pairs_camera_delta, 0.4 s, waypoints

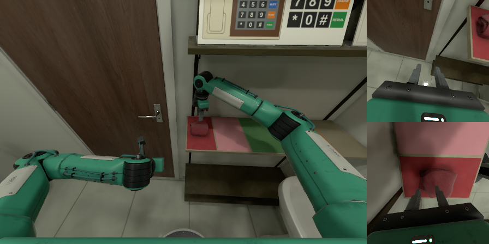R 93 -32 694, 1 75 66, 15 65 -74, 38. L -129 172 555, 1 14 99, 100 0 -1, 36. Base. Head 0 42. Camera 1520, 0 -74 -67

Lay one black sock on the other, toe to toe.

R: position x=+3 y=+2 z=-57 rotation rx=+9.7 ry=-8.1 rz=-4.3 grip=+12 | L: position x=+0 y=+0 z=-1 rotation rx=+0.0 ry=+0.0 rz=+0.0 | base forward=+0 left=+0 turn_left=+0.0 | head pan=+0.1 tilt=+0.0
